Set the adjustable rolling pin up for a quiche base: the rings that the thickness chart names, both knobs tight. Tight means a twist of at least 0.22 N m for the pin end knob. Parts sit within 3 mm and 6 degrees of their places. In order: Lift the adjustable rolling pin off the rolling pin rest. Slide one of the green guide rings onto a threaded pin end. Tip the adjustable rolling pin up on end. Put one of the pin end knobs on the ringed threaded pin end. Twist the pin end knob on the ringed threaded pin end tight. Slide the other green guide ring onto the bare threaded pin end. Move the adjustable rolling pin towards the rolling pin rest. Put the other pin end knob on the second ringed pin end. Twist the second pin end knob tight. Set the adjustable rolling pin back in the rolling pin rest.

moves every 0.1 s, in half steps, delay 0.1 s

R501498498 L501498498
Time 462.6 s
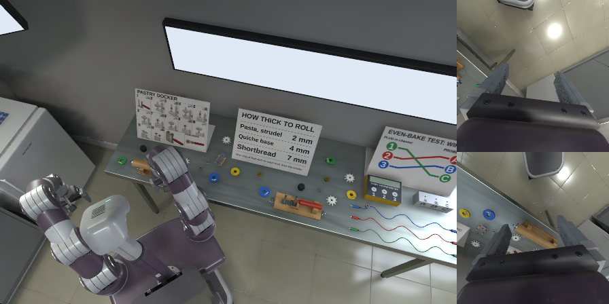C560 R428810390500600500414500449094e455699356 L325825372500600500414500449094e354717333

B502501496
B507505484
B514509469
B520513454
B526516441
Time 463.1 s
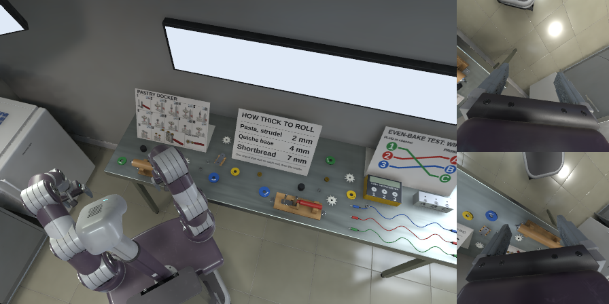C560 R430810392500600500411500454094e454699356 L325825380500600500411500454094e352717338

B530519432
B533520427
B533521426
B532520428
B529518434
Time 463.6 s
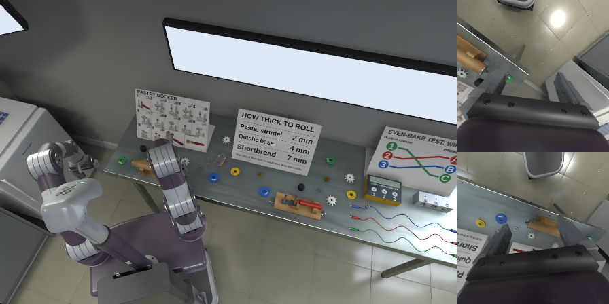C560 R435810401500600500403500478094e451699359 L331825415500600500403500478094e348718366

B525515445
B519512458
B512507473
hold
hold
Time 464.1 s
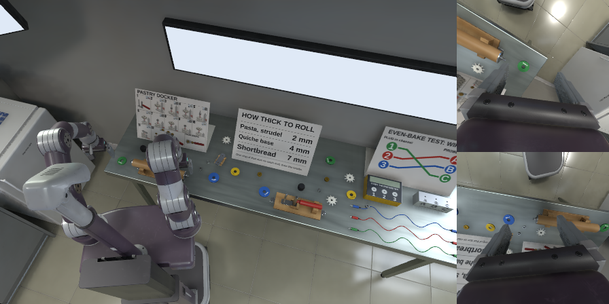C560 R440810405500600500400500493094e449699362 L340825436500600499400500493094e349717387

hold
hold
hold
hold
hold
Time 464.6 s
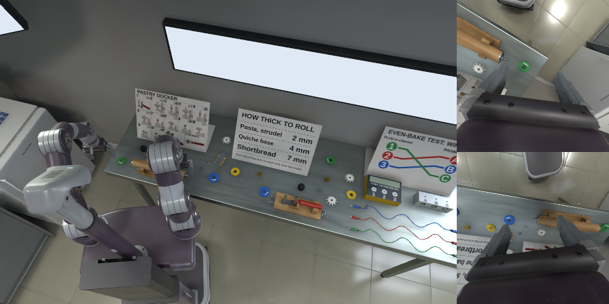C560 R441810405500600500400500493094e449699362 L340825435500600500400500493094e349718388

hold
R498500499500504500493
R483508513500520500500
R465518528500542500487
R448528541500572500500
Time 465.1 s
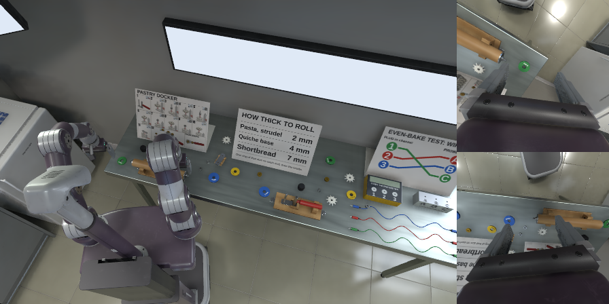C560 R439811406500600500400500499087e449699364 L340825435500600500400500493094e349717388

R439532547502598501490
R439534547502610501500
R444534543502612501500
R448532541502612501500
R448530544503612502500
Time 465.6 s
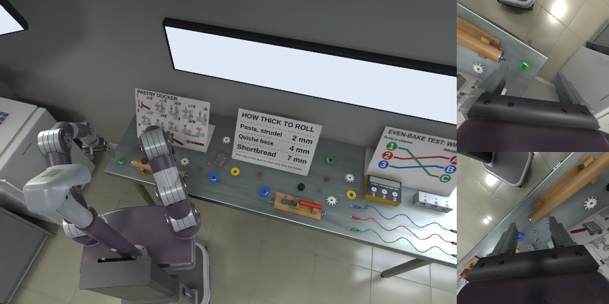C560 R424820419501600499439502579064e439707378 L340825435500600500400500493094e349717388

R444532546503612502500
R439536547502608501503
R437536546502584501500
R442530542502556501495
R455522532502528501500
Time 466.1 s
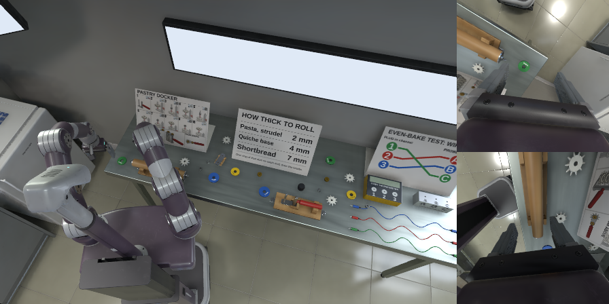C560 R410829429501600499518501598067e429718390 L340825435500600500400500493094e349717388

R472512520503508502500
R488504509
R497500501
hold
hold
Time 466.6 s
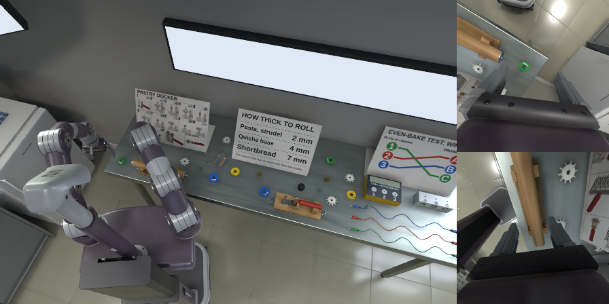C560 R403832434500600500529500596062e425723394 L340825435500600500400500493094e349717388

hold
hold
hold
R504496498
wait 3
R497520498
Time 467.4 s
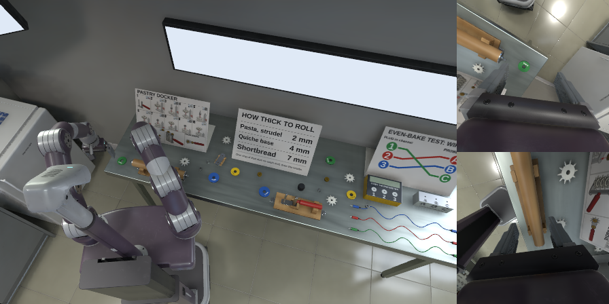C560 R403832434500600500529500596062e425722394 L340825435500600500400500493094e349717388

R495544497500498500500
R495574497
R496590500500498500500
R499592497
R502580497
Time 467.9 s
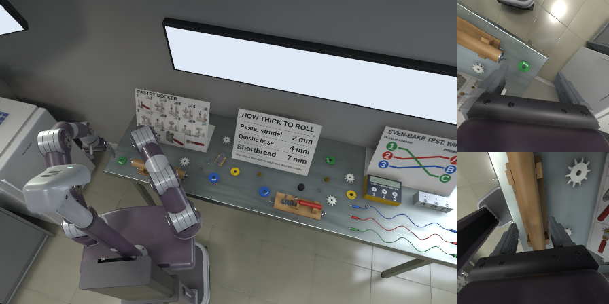C560 R402848434500600499528501596062e421732399 L340825435500600500400500493094e349717388

R504560498
R503538499
R501520498
R499510497
hold
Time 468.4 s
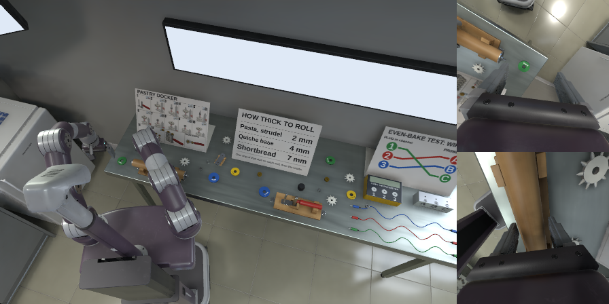C560 R402860434500600500528500596062e419742404 L340825435500600500400500493094e349717388

R502502497500500500460
R503500499500500500460
R504498498500500500460
R504498498500500500490
R501496498500500500490
R501480498500500500490
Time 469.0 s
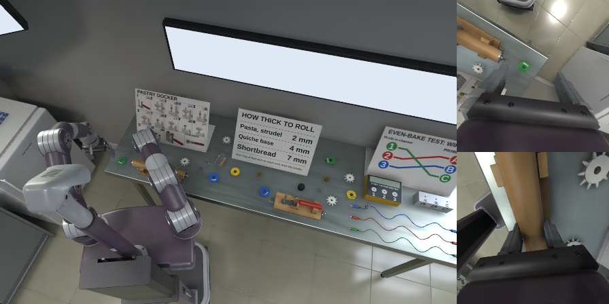C560 R402861434500600500528500596044e419743404 L340825435500600500400500493094e349717388

R503458499503500502500
R502436501515500509500
R502426504528500515500
R502430508537502520500
R503440511540502522500
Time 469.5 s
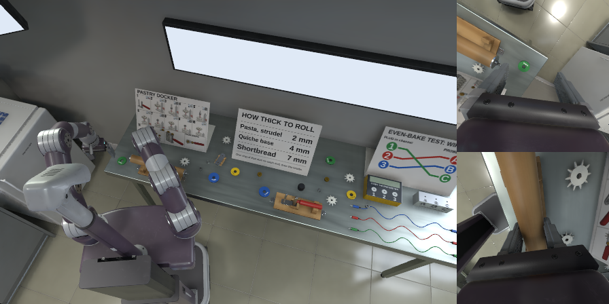C560 R402850435494599510528492596044e422732399 L340825435500600500400500493094e349717388

R504448512543502521500
R504452512543502521500
R508454514544504524500
R511454513544508524500e513492494 Le499504502
R512454512543510526500e510502499
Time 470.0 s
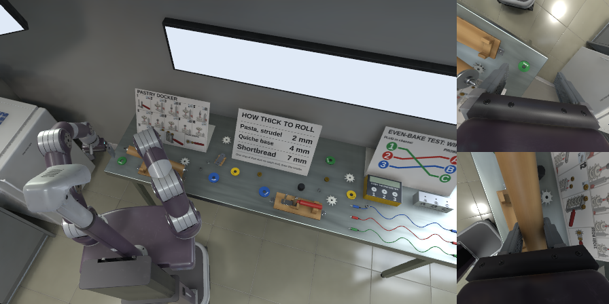C560 R402837438474584547535463586044e428723390 L340825435500600500400500493094e349717388

R513454510542512527500 L502500501500500500492
R515454509542512527500 L508516519
R519452511541512529500 L515534542500502500482
R522454513541512529500 L521562562
R525456513541512529500 L525586571502500501497
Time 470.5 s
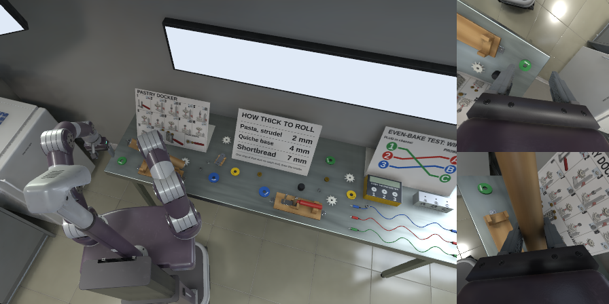C560 R406825441463552576555446564044e431726390 L341829439500600499400500494068e349722391

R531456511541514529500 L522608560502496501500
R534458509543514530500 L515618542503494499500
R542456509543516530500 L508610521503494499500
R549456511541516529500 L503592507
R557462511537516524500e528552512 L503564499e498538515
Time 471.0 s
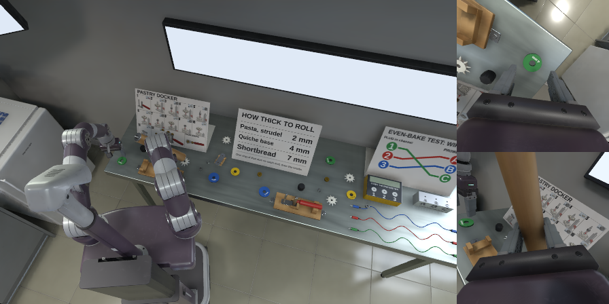C560 R413815444463515592574445539044e433740396 L345853453500600498400500491065e351746407

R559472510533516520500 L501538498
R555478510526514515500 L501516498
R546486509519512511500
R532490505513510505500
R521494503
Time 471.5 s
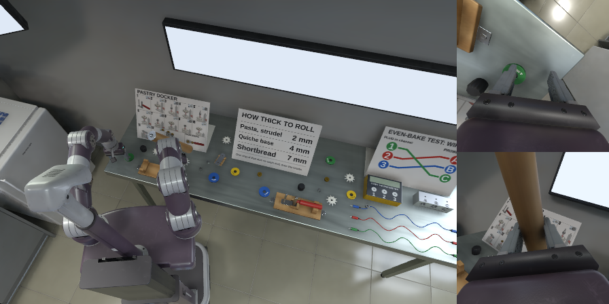C560 R427808447475482595587453514044e440751400 L345865453500600499400500490065e350753410

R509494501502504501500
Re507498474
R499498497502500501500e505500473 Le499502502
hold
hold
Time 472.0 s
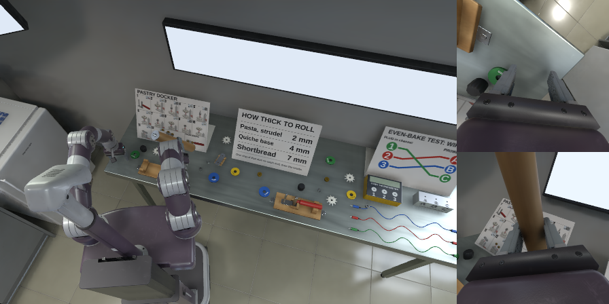C560 R430807448479478595589454509044e441752397 L345865453500600499400500490065e350753410

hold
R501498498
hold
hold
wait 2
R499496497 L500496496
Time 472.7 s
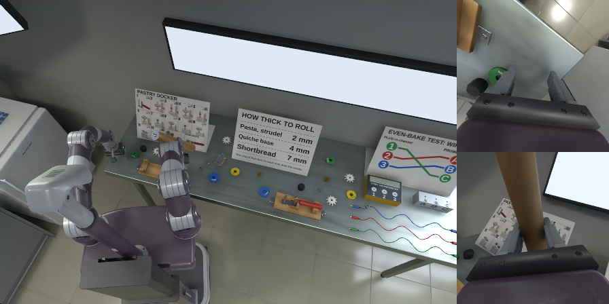C560 R430807448479478595589454509044e442752396 L345865453500600499400500490065e350753410

hold
hold
hold
L515498507502526501500
L530496516500552500500
L545496522500566500500
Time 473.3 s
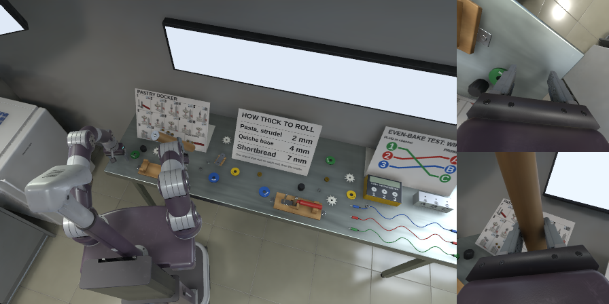C560 R430807448479478595589454509044e442752396 L346865453500600500400500496065e351752410

L552496526500566500500
L557498530500566500500
L556500531501562498500
L540506522501546498500
L523510512503528499500
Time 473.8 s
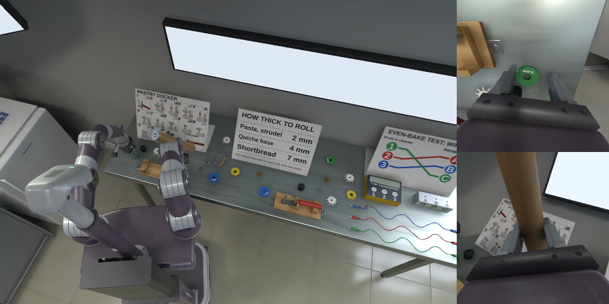C560 R430807448479478595589454509044e442752396 L358865460500600499412500548065e359757413

L511516504502514501500
L504516500500506500500
L501512498
L501506498
L501502498
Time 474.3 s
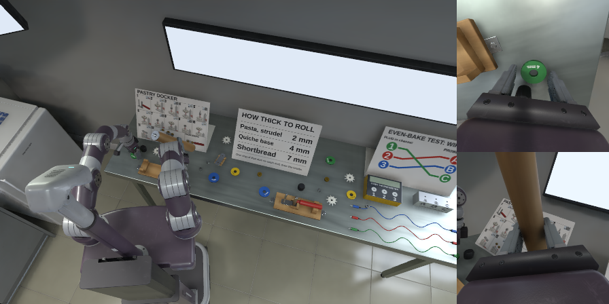C560 R430807448479478595589454509044e442752396 L363868463500600499423500564065e361762414

L499500497502500501460
L499498497502500501460
L499498497500500500460
L499498497500500500490
L498494499501500498490
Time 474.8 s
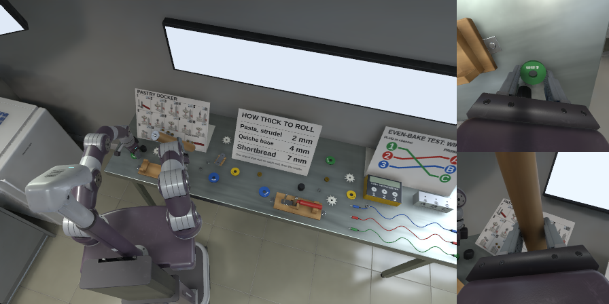C560 R430807448479478595589454509044e442752396 L363869463500600500423500564050e361762414

L499474497501500498490
L500448496
L505414491500496500500
L510388487499494502500
L516378484500490500500
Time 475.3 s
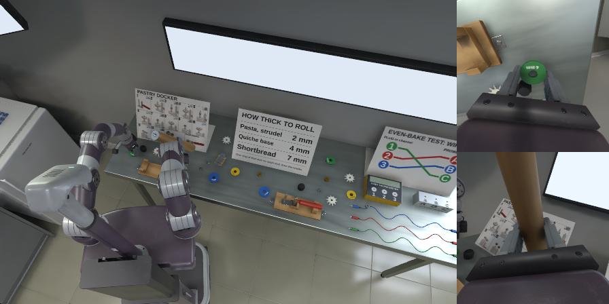C560 R430807448479478595589454509044e442752396 L363860463500600501423500563050e361754412

L525378482501488498500
L533378480504488493500
L538374479511486490500
L540376475515486486500
L544380473519486481500
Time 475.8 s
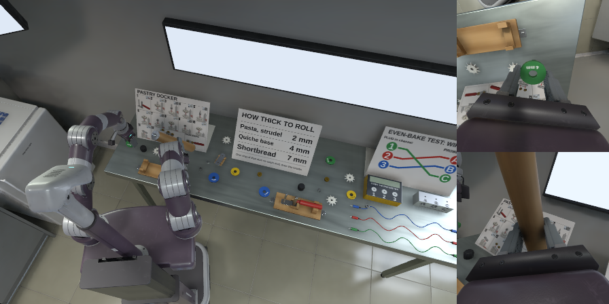C560 R430807448479478595589454509044e442752396 L370828459503600506417499555050e364729400

L548382471521488477500
L551384470522488476500
L552386468518488474500
L554386465516490473500
L558388462514494473500
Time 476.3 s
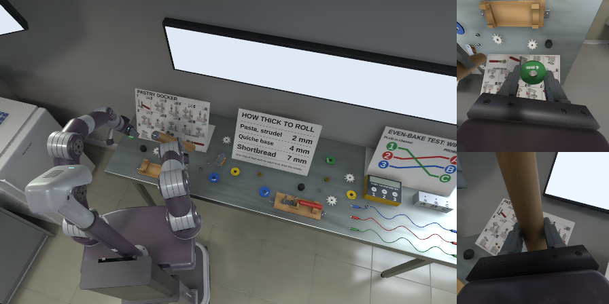C560 R430807448479478595589454509044e442752396 L382798452520594526411506545050e364708377

L561390460510496476500
L563392456505500480500
L567398454500502484500
L566410453497506489500
L562426455495508492500
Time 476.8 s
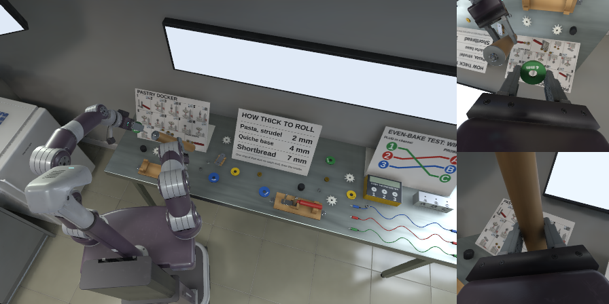C560 R430807448479478595589454509044e442752396 L398771442536587535412519543050e364699358

L555446463496510495500
L545466471496508495500
L530484481498508496500
L519494488
L509500493
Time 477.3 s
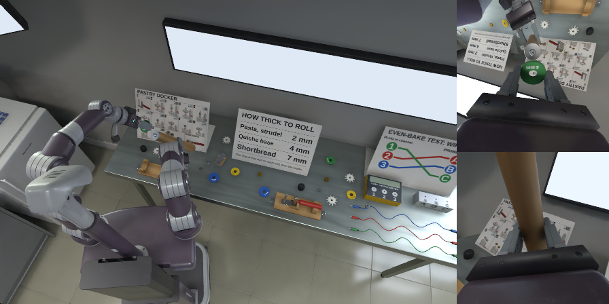C560 R430807448479478595589455509044e442752396 L410759435541586530415524547050e365697352

hold
hold
hold
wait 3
L498512492
L498526487
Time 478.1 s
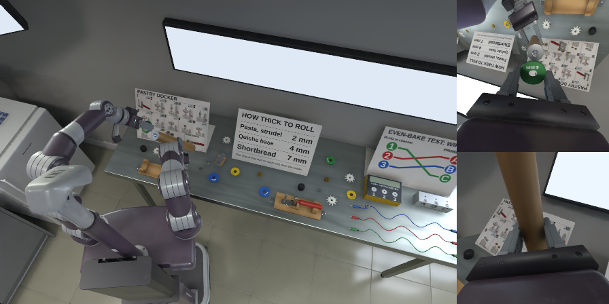C560 R430807448479478595589455509044e442752396 L412759434542586529416524549050e365697353

L499536486
L501540487501502498500
L503538490
L507530497500500500500
L509524501
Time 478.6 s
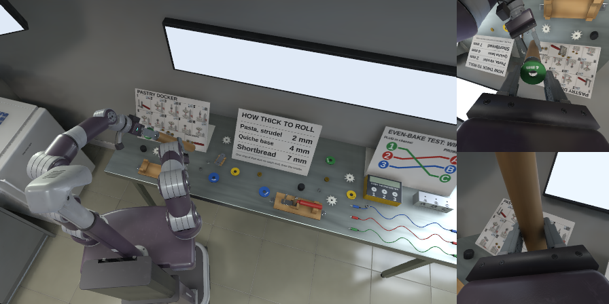C560 R430807448479478595589454509044e442752396 L412769432543586529417525550050e365698353

L511522502
L510516503
L508508502
L503504502
L502502501
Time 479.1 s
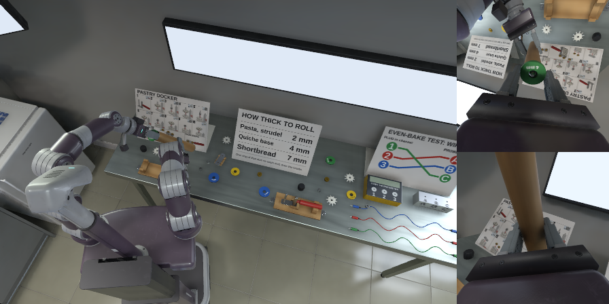C560 R430807448479478595589455509044e442752396 L415774433542586529417525549050e367699356

hold
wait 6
L501502498
L503506499
hold
L502504497500500500516
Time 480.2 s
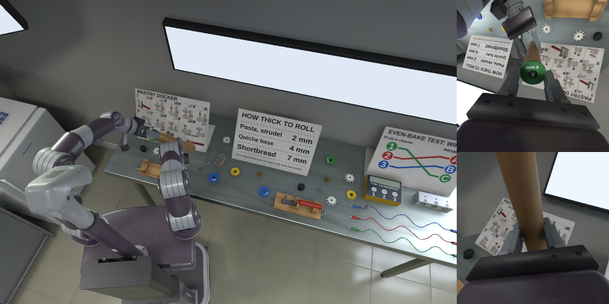C560 R430807448479478595589454509044e442752396 L415775434543586529417525549050e367699357

hold
hold
hold
L498496496
L492484493
L487474490
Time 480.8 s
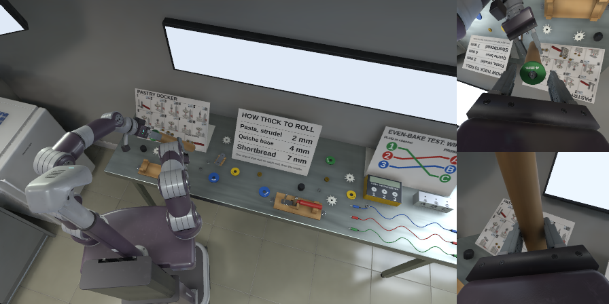C560 R430807448479478595589454509044e442752396 L415775434543586529417525549066e367699357

L484470488
L486476489
L492484493
hold
hold
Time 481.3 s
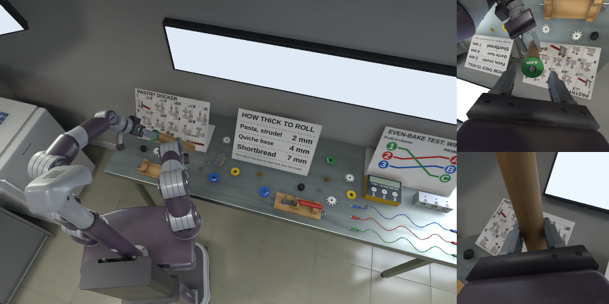C560 R430807448479478595589454509044e442752396 L412770432543586529417525549066e365698353

hold
hold
B502494494
B504484483
B507473470
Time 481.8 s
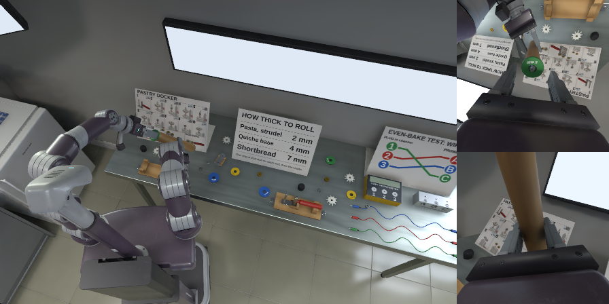C560 R431807448480478595589454508044e443752396 L413770432543586529417525550066e366698354

B509463458
B512452448
B513444440
B514438433
B514435428
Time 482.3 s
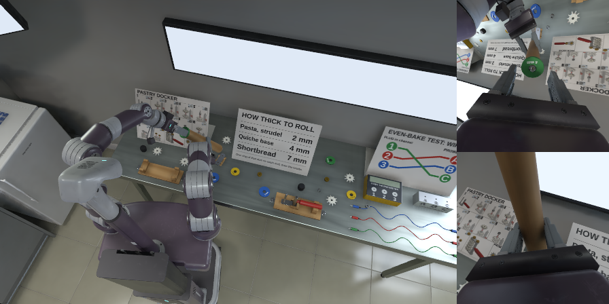C560 R471807449495478597589454494044e474752395 L451770436547586522426525562066e392698366

B514432426
B514433426
B514435428
B514439433
B513445441
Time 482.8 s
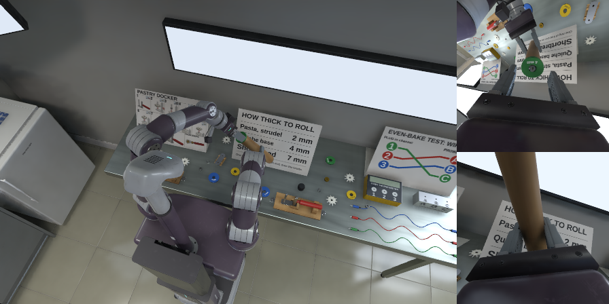C560 R536807435520478595584455471044e524752383 L513770428551586509444524579066e437698375

B511454450
B508464460
B506474471
B504486484
hold
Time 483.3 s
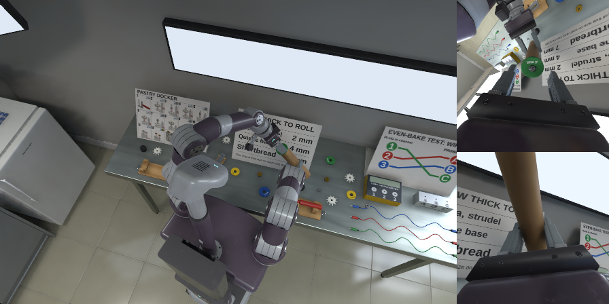C560 R575807417536478591578455458044e554752368 L551770414551586500459524588066e467698375

hold
hold
hold
hold
hold
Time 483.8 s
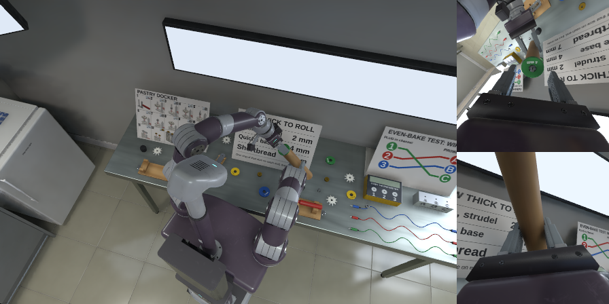C560 R576807417537478590578454457044e556752367 L552770414552586500460525588066e469698376

hold
hold
hold
hold
B501499499
